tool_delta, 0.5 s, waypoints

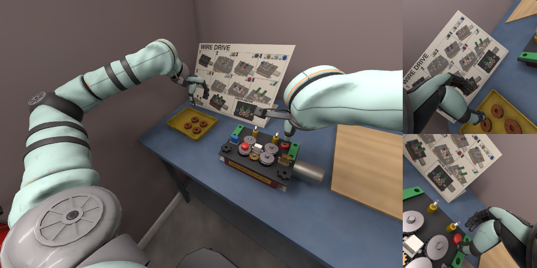R 205 303 263, -1 100 0, 60 0 80, 32, tips 13 17 104, 20 61 105, 5 61 105. L -44 271 463, 0 100 0, -72 0 -69, 48, tips 13 -9 105, 20 -70 105, 5 -70 106. Base. Camera 414, -9 70 71, 99 13 0

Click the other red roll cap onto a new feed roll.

R498503533499500499501t500500500m500500500 L500500500500500500501t500500500i500500500m500500500 B500500500
